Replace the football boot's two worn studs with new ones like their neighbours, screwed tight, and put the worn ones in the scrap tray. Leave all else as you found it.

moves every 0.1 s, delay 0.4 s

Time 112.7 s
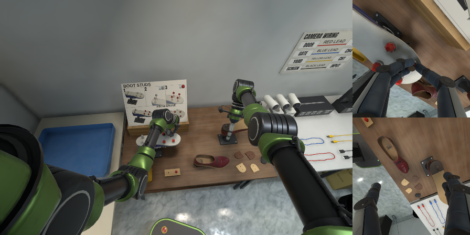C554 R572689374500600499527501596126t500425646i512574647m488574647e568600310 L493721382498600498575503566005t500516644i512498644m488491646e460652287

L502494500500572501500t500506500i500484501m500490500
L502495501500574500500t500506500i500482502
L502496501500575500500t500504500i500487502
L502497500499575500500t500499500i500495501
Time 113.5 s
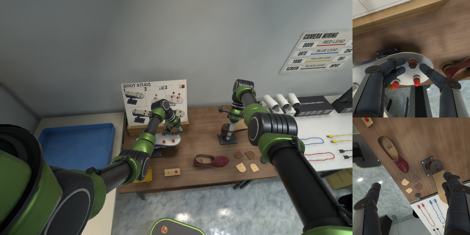C554 R573689374500600499527501596126t500425646i512574647m488574647e568601311 L493719383494600502595506470029t500526645i512480646m488481647e462644303

L501497497499575501500
L501497497499575501500
L501497496499575501500
L501497496499575501500
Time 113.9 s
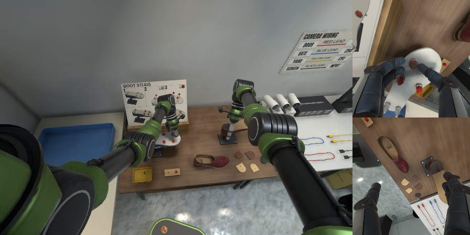C554 R573689374500600499527501596126t500425646i512574647m488574647e568600310 L493719383497600506550507414026t500522645i512479646m488480647e467634316

L500497496500575501500
L500498496500575501500
L500498497501575501500
L499498497501575502500
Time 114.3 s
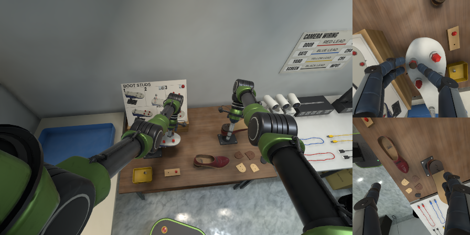C554 R572689374500600499527501596126t500425646i512574647m488574647e568600310 L494719383502600506468506405025t500521645i512480646m488480647e474627320

L499499497501575502500
L499499497502575502500
L499499498502575502500
L499500498503576502500
